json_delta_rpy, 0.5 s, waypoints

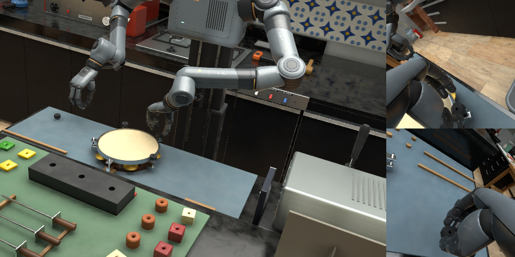R 335 -371 92, -1 1 -100, 92 -38 -1, 19, tips 17 29 123, 25 65 124, 6 65 125, -13 41 62. L 372 -37 96, 0 1 -100, 45 90 1, 39, tips 17 -19 124, 26 -74 124, 6 -75 124, -13 -40 66. Base. Camera 1590 374 815, -85 -20 -48, -30 94 14

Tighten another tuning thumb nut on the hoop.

{"right": {"position": {"x": 72.2, "y": 59.6, "z": 17.6}, "rotation": {"roll": 0.0, "pitch": -0.1, "yaw": 8.3}, "grip": 0.04, "thumb": {"thumb_x": 0.8, "thumb_y": 9.0, "thumb_z": -2.3}, "index": {"index_x": 0.0, "index_y": -3.2, "index_z": -1.1}, "middle": {"middle_x": 0.0, "middle_y": -5.1, "middle_z": -1.8}, "ring": {"ring_x": -0.1, "ring_y": 1.0, "ring_z": -5.3}}, "left": {"position": {"x": 0.5, "y": 0.1, "z": -0.1}, "rotation": {"roll": 0.0, "pitch": 0.0, "yaw": 0.1}, "thumb": {"thumb_x": 0.2, "thumb_y": -0.1, "thumb_z": 0.0}, "index": {"index_x": -0.4, "index_y": 0.8, "index_z": -0.1}, "middle": {"middle_x": 0.0, "middle_y": 0.8, "middle_z": -0.2}, "ring": {"ring_x": -0.2, "ring_y": 0.3, "ring_z": -0.1}}, "base": {"forward": -0.1, "left": 0.0, "turn_left": 0.0}}
